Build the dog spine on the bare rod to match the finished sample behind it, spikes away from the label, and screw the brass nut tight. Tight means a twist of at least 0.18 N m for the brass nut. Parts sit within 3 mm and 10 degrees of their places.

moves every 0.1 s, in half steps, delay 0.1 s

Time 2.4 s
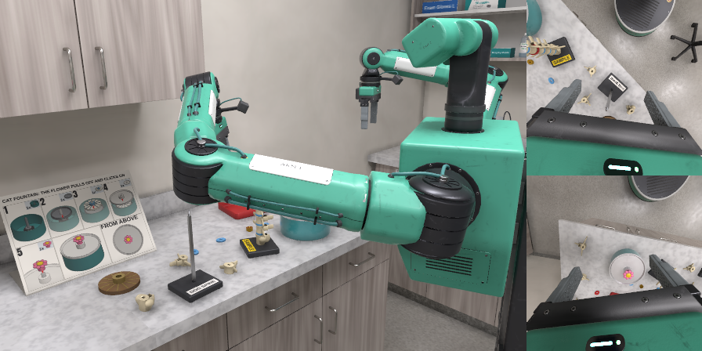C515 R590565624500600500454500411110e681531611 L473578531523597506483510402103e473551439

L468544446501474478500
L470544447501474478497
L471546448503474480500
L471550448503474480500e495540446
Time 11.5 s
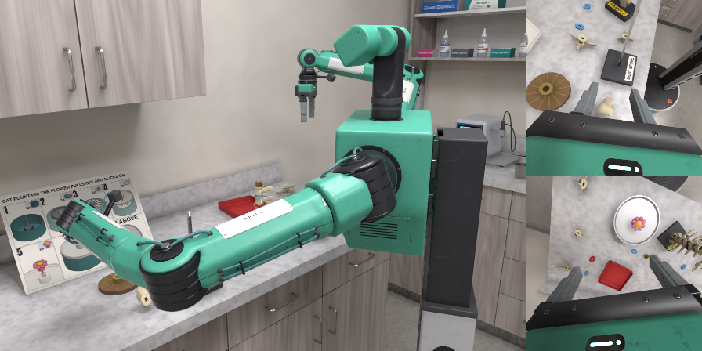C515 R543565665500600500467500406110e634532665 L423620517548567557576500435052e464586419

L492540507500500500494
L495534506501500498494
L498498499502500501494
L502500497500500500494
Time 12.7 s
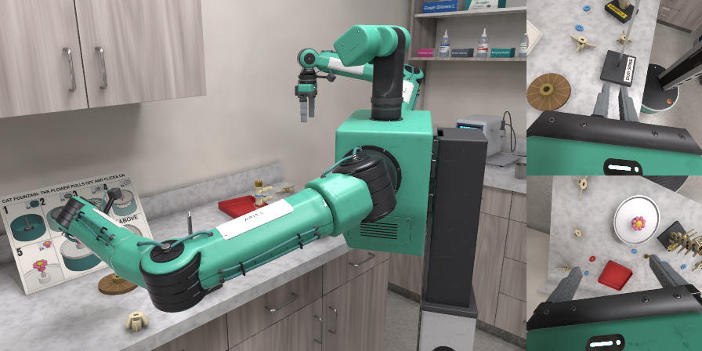C515 R543565665500600500467500406110e634532665 L423623518548567557576500436016e463588421

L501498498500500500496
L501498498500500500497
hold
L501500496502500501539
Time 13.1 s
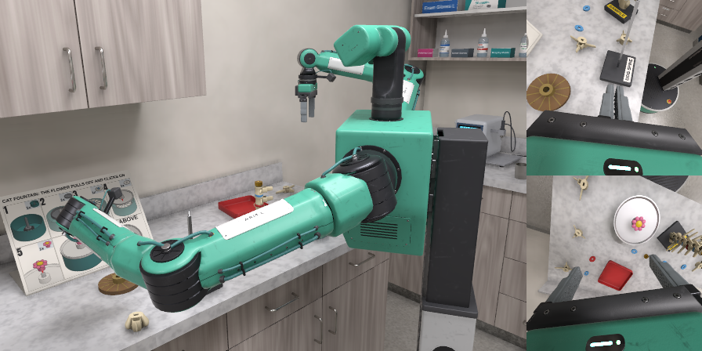C515 R543565665500600500467500406110e634532665 L423623518548567557576500436003e463588421

L502502487506494499500
L505506474510488497500
L506512462514482495500
L505516454519478494500
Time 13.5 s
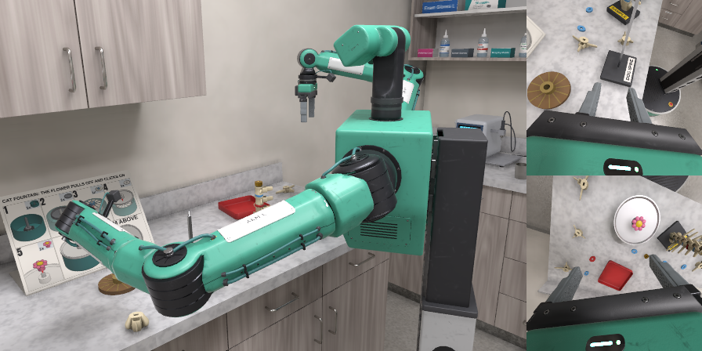C515 R543565666500600500467500406110e634532665 L423624515545564562580502440042e467590415

L505522451521474496500e545516437
L503526452521474496500
L503530457520474493500
L500532460520474493500
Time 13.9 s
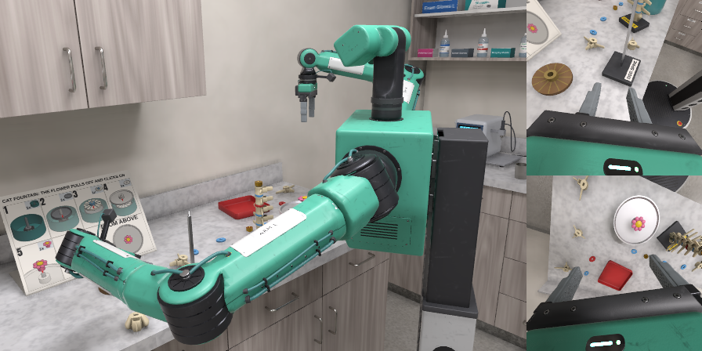C515 R543565665500600500467500406110e634532665 L423629505534552578590506456042e478594402

L499532462522474494500
L499534464522474494500
L498536466522476494500
L497538468521476496500
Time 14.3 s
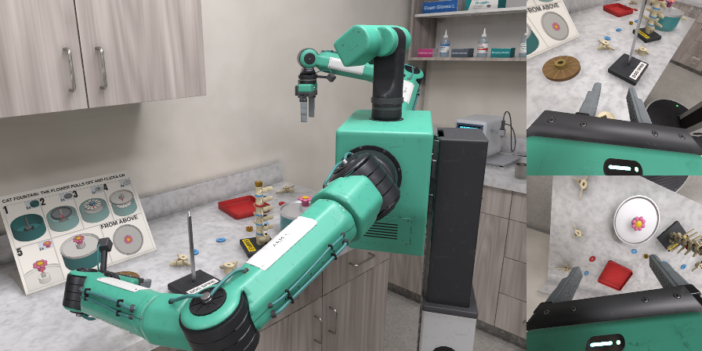C515 R543565665500600500467500406110e634532665 L423636499522539589596507473042e485597395

L497540468521474496500e543536480
L500542467519474494500e546548485
L499546469520474493500e550558493
L496550472522474494500e550568503
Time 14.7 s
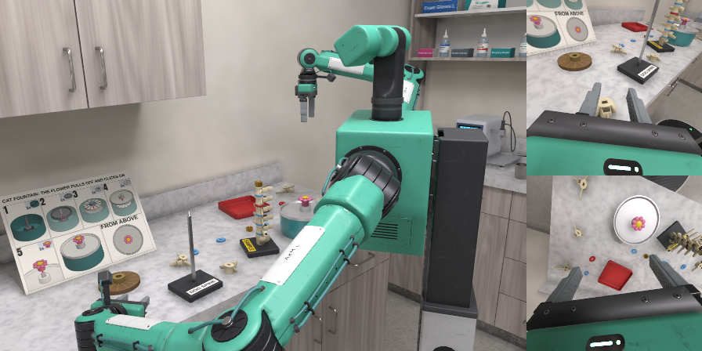C515 R543565665500600500467500406110e634532666 L422646491505523597600506494042e497607390

L495554476519476494500e550578513
L496554479516478495500e548578519
L496542485512482497500
L500528490510488497500e526542515
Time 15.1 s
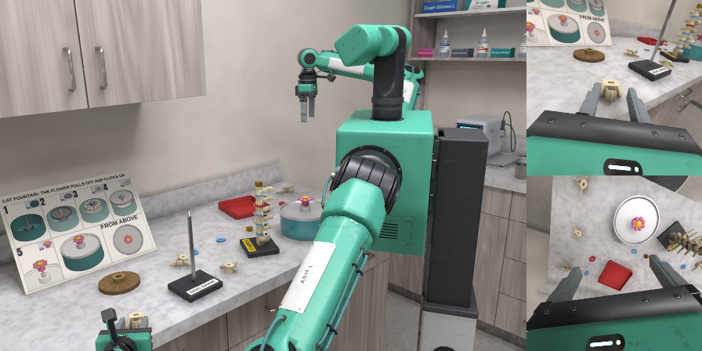C515 R543565665500600500467500406110e634532666 L421657486489510599599501511042e507621393

L499512494506494499500
hold
hold
L503498500
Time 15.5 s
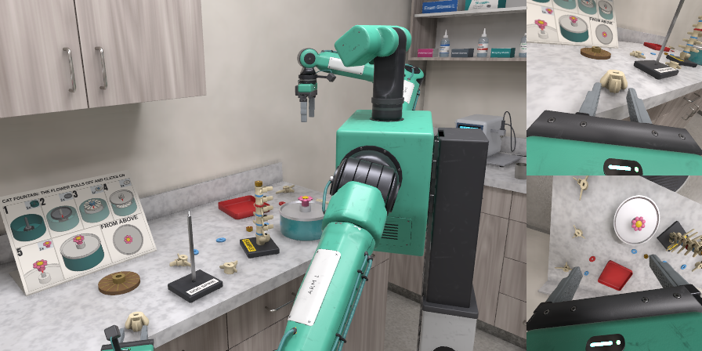C515 R543565665500600500467500406110e634532665 L420660485485507599599500515042e509625394

hold
hold
L502496501
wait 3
L502498501500500500496
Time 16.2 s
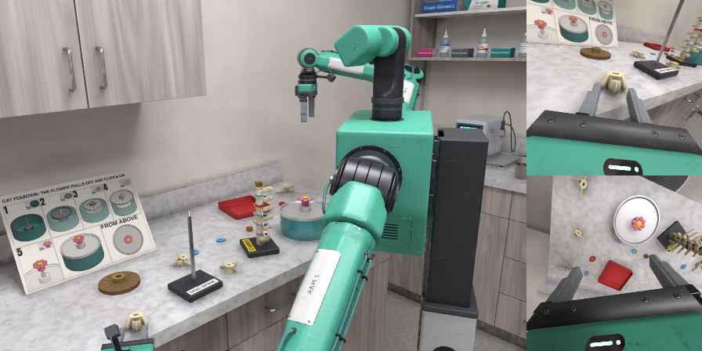C515 R543565665500600500467500406110e634532665 L420659485485507599599500515042e509624394

L502500504500498500500e505510506
L503502510500496500500
L504504511500496500500
L503502510502494501500e510516507
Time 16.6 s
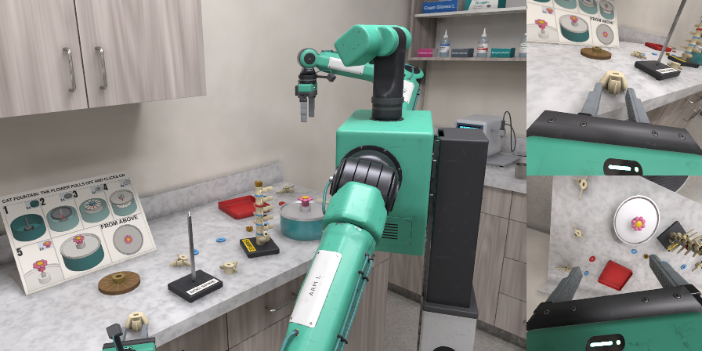C515 R543565665500600500467500406110e634532666 L421660487483507598599500517038e510626395

L501502508500494500500
L503502510500496500500e510518510
L500500510500496500500
L502504511500494500500
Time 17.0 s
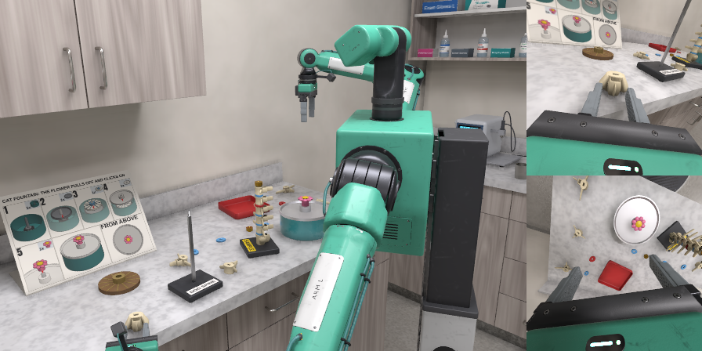C515 R543565665500600500467500406110e634532666 L421661489479507598598500521038e512629396

L500502510e507514510
L500502510
L500500510502498501500
L500500510e503514512
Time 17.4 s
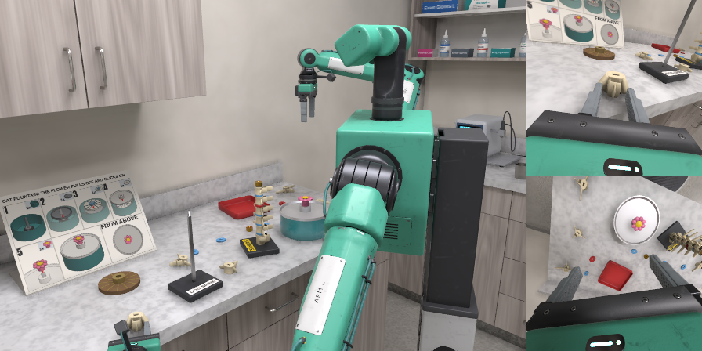C515 R543565665500600500467500406110e634532666 L420661492477507597597500523038e513632398

L500500510
L500500510e499514514
L498498509
Le500512513
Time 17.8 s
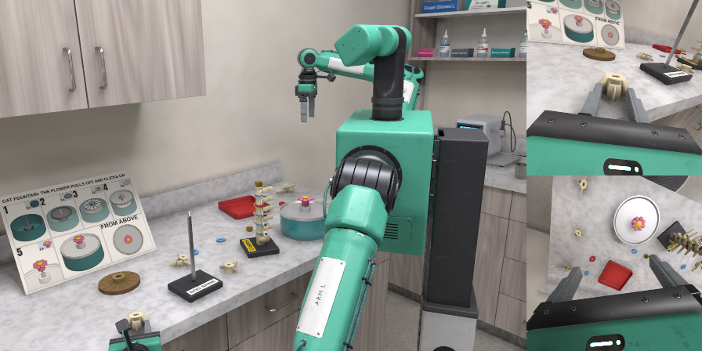C515 R543565665500600500467500406110e634532666 L420662494477507597597500523038e514634400

L500498503
hold
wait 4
L500498497
hold
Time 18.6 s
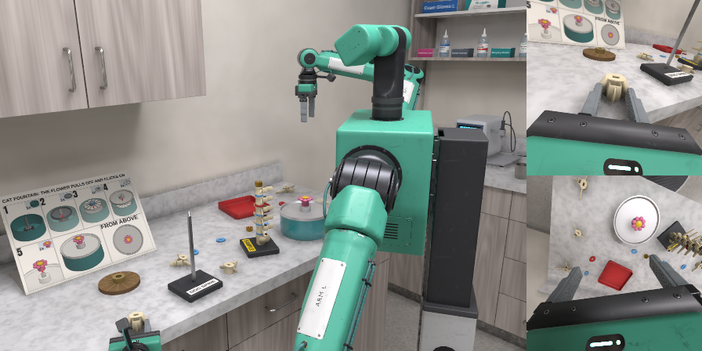C515 R543565665500600500467500406110e634532666 L420662495477507597597500523038e514635401

hold
L501500498500500500492
hold
L503498500500500500492
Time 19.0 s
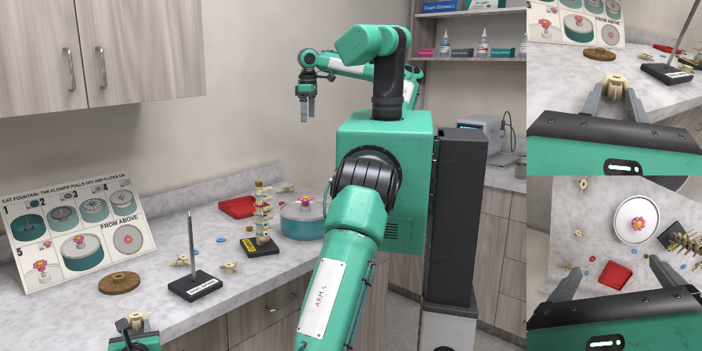C515 R543565665500600500467500406110e634532666 L419662494477507597597500523030e514635401

hold
L502498497500500500492
hold
L501498498500500500492
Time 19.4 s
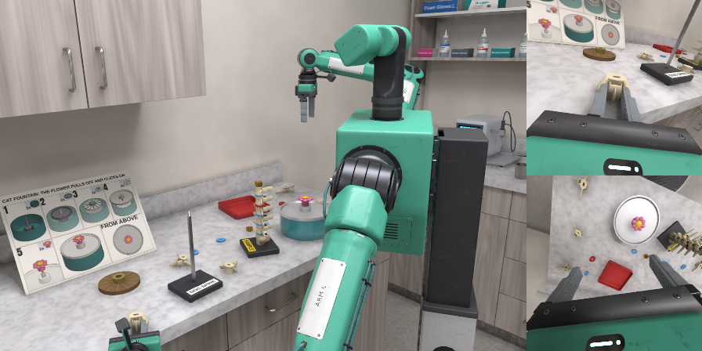C515 R543565665500600500467500406110e634532666 L419662494477507597597500523022e514635401

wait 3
L503496500
L503494500
L501492498
L501492498
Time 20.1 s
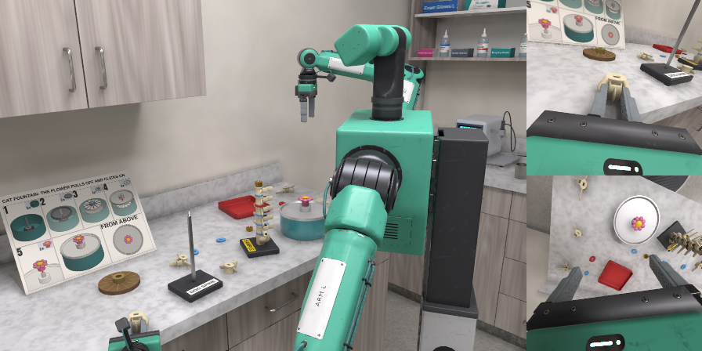C515 R543565665500600500467500406110e634532666 L419661494477507597597500523022e514635401

hold
L503496500
hold
hold
hold
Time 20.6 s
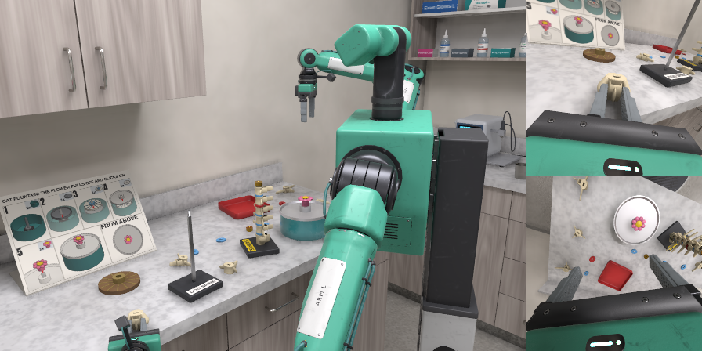C515 R543565665500600500467500406110e634532666 L420661494477507597597500523022e514635401

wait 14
L501484498
L501472498
L501466498
L501468498500500503500
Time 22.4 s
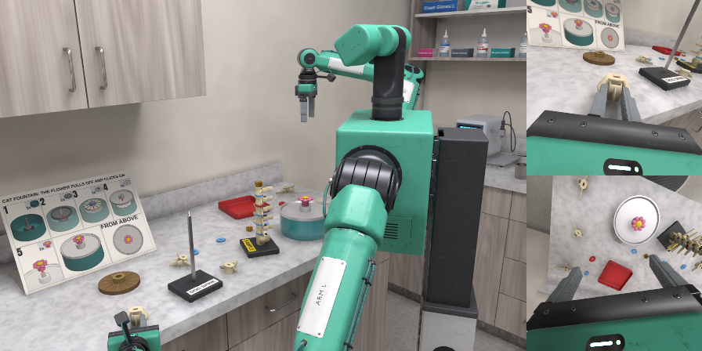C515 R543565665500600500467500406110e634532666 L420656494477507597597500523022e513633399

L501478498496502522500
L501492498491504546500
L503498500484506571500
L503498500478506589500
